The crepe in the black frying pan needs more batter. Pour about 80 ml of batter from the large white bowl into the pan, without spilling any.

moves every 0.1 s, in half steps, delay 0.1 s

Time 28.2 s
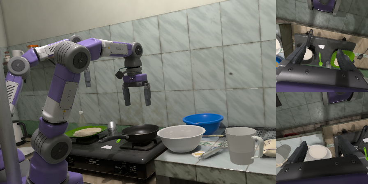C507 R496550533500600500415500553094e447493477 L423529595500600500415500553094e362496561

hold
R507502501502502501500
R520506501503504502496
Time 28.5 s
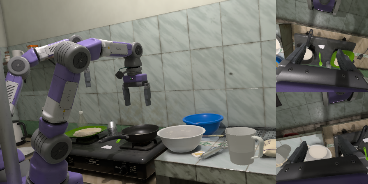C507 R496550533500600500415500553094e447493477 L423529595500600500415500553094e362496561

R544516499505510504500
R570530499509518505487
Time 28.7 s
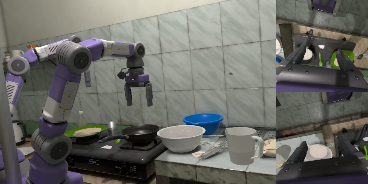C507 R499551533499600502417498555094e448493477 L423529595500600500415500553094e362496561

R585540499512522507500
R592542500514524508478
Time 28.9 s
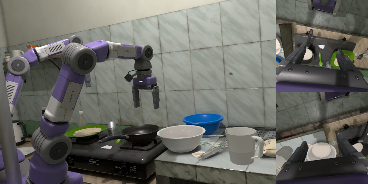C507 R507555533497600506421494561084e451495480 L423529595500600500415500553094e362496561

R594546501514528508500
R593552502515530510489
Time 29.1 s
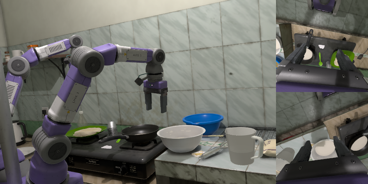C507 R518560533494599511428488568070e457498484 L423529595500600500415500553094e362496561

R587554503518530509500
R582552504518532509495
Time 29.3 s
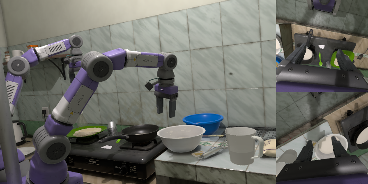C507 R528565533491598518437481575059e464503488 L423529595500600500415500553094e362496561

R572550506517532511500
R564548510517532511500
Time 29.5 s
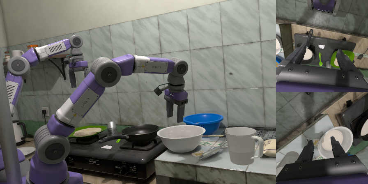C507 R536571533490596525447474580054e471509490 L423529595500600500415500553094e362496561

R554544512518532509500
R542542515517532508500
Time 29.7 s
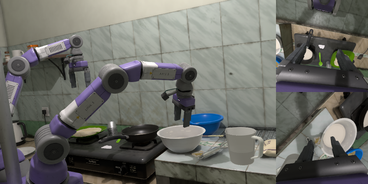C507 R543576535489594532458466584054e477516491 L423529595500600500415500553094e362496561

R529540518517532508500
R521536519515530510500
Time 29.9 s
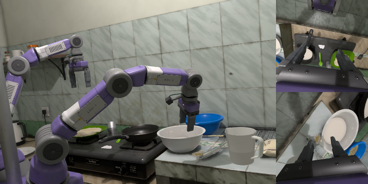C507 R547581536490592539470460586054e481520491 L423529595500600500415500553094e362496561

R512530514514526508500
R503524510511518506500
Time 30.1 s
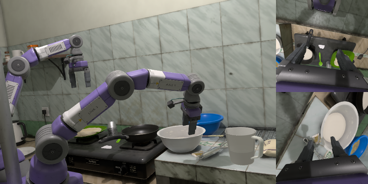C507 R549585538492589545481454587054e482522491 L423529595500600500415500553094e362496561

R499512504507512503500
R499504502
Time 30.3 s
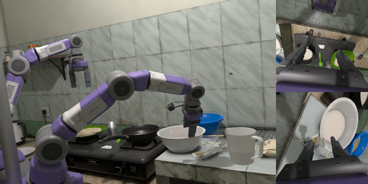C507 R549587539493587549487451586054e482522490 L423529595500600500415500553094e362496561

hold
hold
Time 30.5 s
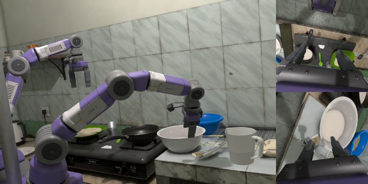C507 R549587539493586550489450586054e482522489 L423529595500600500415500553094e362496561

R499512507
R498526512500500500503
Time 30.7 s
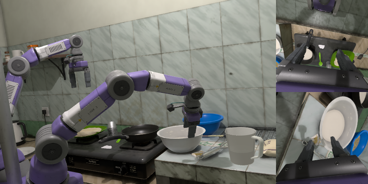C507 R549587539493586550489450586054e482522489 L423529595500600500415500553094e362496561

R495542519
R494552523500500500485
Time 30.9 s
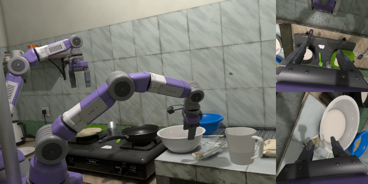C507 R549591541493586550489450586054e483523490 L423529595500600500415500553094e362496561

R493556528
R493552528500500500480
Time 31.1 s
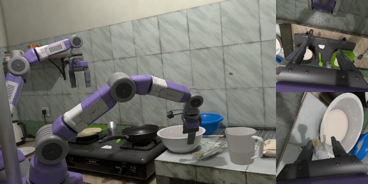C507 R548595543493586550489450586057e484524491 L423529595500600500415500553094e362496561

R497538523
R499524514
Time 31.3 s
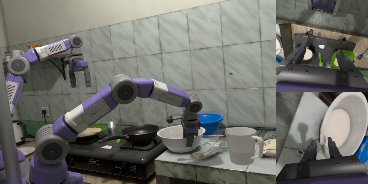C507 R547602547493586550489450586037e485527493 L423529595500600500415500553094e362496561

R501510506
hold
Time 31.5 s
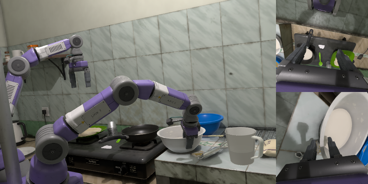C507 R547604548493586550489450586037e485528494 L423529595500600500415500553094e362496561

hold
R500500500500500500464
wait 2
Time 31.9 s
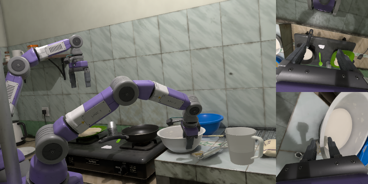C507 R547604548493586550489450586037e485528494 L423529595500600500415500553094e362496561

hold
hold
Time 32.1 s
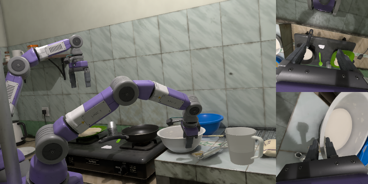C507 R547604548493586550489450586018e485528494 L423529595500600500415500553094e362496561

hold
hold
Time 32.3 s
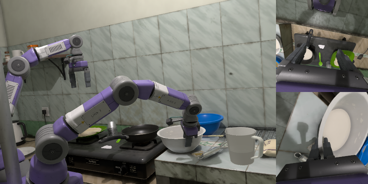C507 R547604549493586550489450586014e485528494 L423529595500600500415500553094e362496561

R501498496500500500500
R502492497503500500500
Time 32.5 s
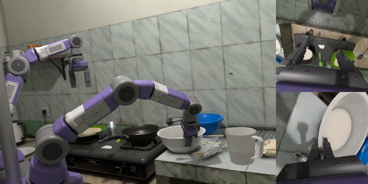C507 R547604549493586550489449585014e485528494 L423529595500600500415500553094e362496561

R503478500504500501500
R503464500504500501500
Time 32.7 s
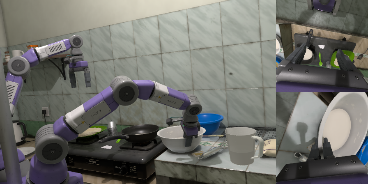C507 R547604548493586551488449585014e485528493 L423529595500600500415500553094e362496561

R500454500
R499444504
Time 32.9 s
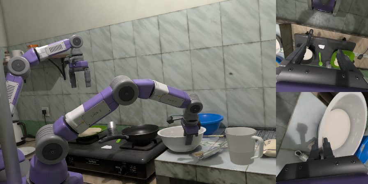C507 R548601548492586550489449585014e485527493 L423529595500600500415500553094e362496561

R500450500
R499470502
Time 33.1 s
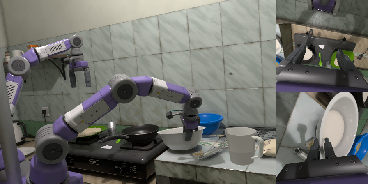C507 R548595548493585552488448585020e484525493 L423529595500600500415500553094e362496561

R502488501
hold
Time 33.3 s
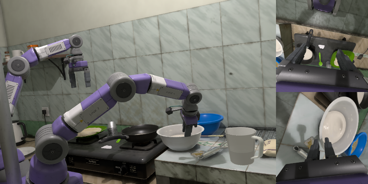C507 R548591548493585552489447584020e483524493 L423529595500600500415500553094e362496561

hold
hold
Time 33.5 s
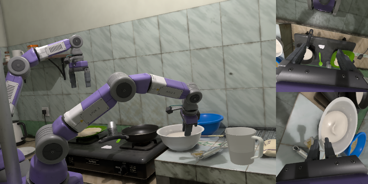C507 R548591549493585553489447584020e483524493 L423529595500600500415500553094e362496561

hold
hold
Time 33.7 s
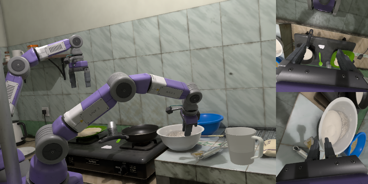C507 R548591548493585553489447584020e483524493 L423529595500600500415500553094e362496561

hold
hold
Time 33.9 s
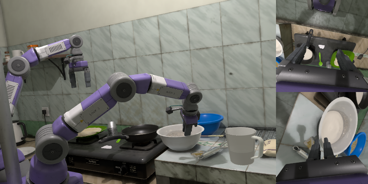C507 R548591548493585553489447584015e483524493 L423529595500600500415500553094e362496561

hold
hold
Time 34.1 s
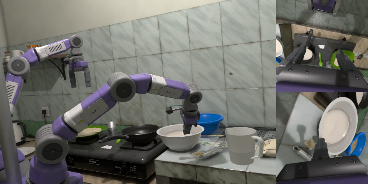C507 R548591548493585553489447584000e483524493 L423529595500600500415500553094e362496561

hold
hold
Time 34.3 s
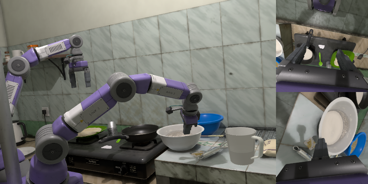C507 R548591548493585553489447584000e483524493 L423529595500600500415500553094e362496561

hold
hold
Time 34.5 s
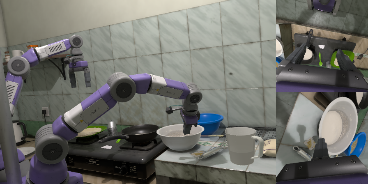C507 R548591548493585553489447584000e483524493 L423529595500600500415500553094e362496561

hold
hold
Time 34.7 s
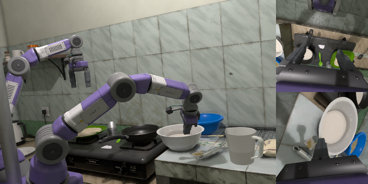C507 R548591548493585553489447584000e483524493 L423529595500600500415500553094e362496561

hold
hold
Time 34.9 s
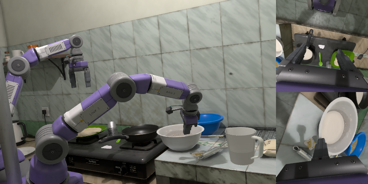C507 R548591548493585553489447584000e483524493 L423529595500600500415500553094e362496561

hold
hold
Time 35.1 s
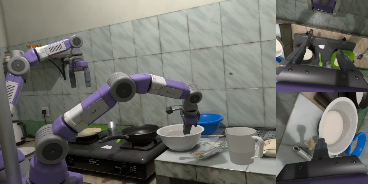C507 R548591548493585553489447584000e483524493 L423529595500600500415500553094e362496561

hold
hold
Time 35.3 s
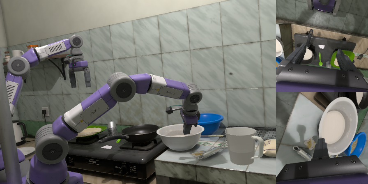C507 R548591548493585553489447584000e483524493 L423529595500600500415500553094e362496561

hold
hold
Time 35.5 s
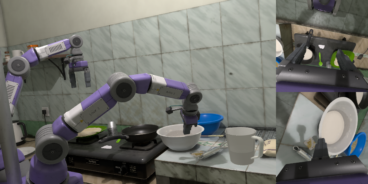C507 R548591548493585553489447584000e483524493 L423529595500600500415500553094e362496561

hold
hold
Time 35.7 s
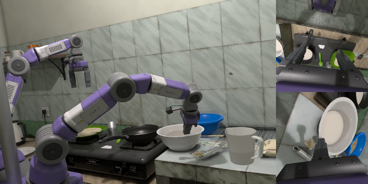C507 R548591548493585553489447584000e483524493 L423529595500600500415500553094e362496561

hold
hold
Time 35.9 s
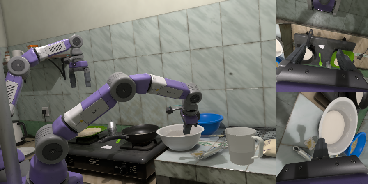C507 R548591548493585553489447584000e483524493 L423529595500600500415500553094e362496561

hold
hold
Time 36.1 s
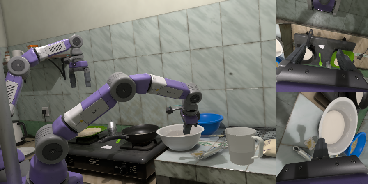C507 R548591548493585553489447584000e483524493 L423529595500600500415500553094e362496561

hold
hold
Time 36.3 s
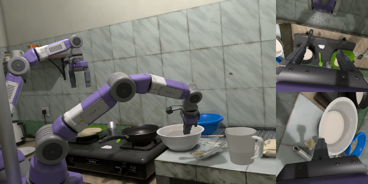C507 R548591548493585553489447584000e483524493 L423529595500600500415500553094e362496561

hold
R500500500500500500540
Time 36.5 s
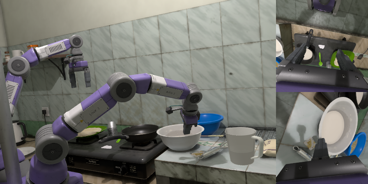C507 R548591548493585553489447584000e483524493 L423529595500600500415500553094e362496561

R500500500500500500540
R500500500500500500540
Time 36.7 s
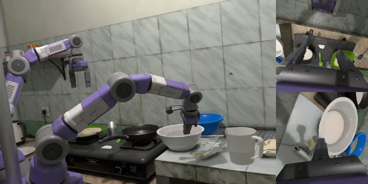C507 R548591548493585553489447584000e483524493 L423529595500600500415500553094e362496561

R500500500500500500540
R500500500500500500540
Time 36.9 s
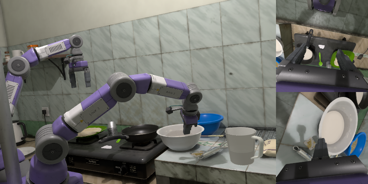C507 R548591548493585553489447584004e483524493 L423529595500600500415500553094e362496561

R500500500500500500532
hold
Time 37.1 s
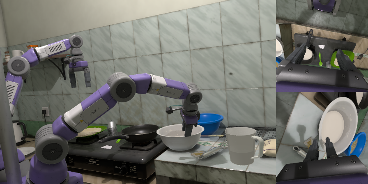C507 R548591548493585553489447584032e483524493 L423529595500600500415500553094e362496561

hold
R499504502
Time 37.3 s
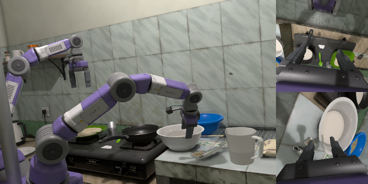C507 R548591548493585553489447584050e483524493 L423529595500600500415500553094e362496561

R501514506498500499500
R501526511496500499500
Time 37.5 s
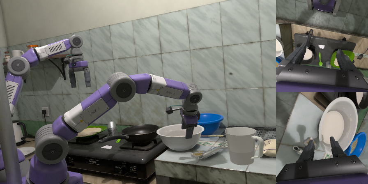C507 R548591548493585553489447584050e483524493 L423529595500600500415500553094e362496561

R503538518496500499500
R502544520496500499488
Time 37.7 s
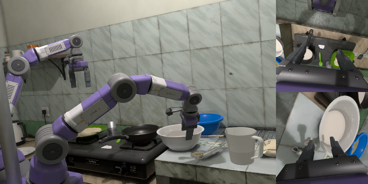C507 R548594550493585552488448585050e484526494 L423529595500600500415500553094e362496561

R499544520
R496536517498500499486
